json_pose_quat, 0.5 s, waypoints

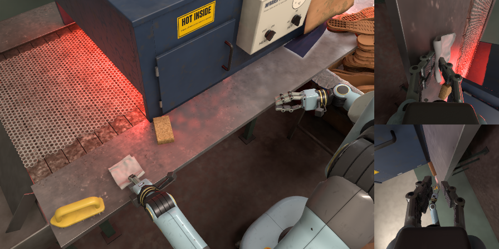R 415 -114 47, 60 77 -23, -37 0 -93, 20. L 498 495 19, 81 1 -59, 59 -1 81, 3. Camera 38 615 934, 47 -36 -81, -61 -79 0
{"right": {"position": [0.415, -0.114, 0.047], "rotation": [0.608, -0.697, 0.361, -0.114], "gripper": 0.020}, "left": {"position": [0.498, 0.495, 0.019], "rotation": [0.317, 0.633, 0.628, 0.324], "gripper": 0.003}}

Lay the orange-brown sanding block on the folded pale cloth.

{"right": {"position": [0.415, -0.114, 0.046]}, "left": {"position": [0.492, 0.495, 0.024], "rotation": [0.314, 0.634, 0.628, 0.324], "gripper": 0.015}}
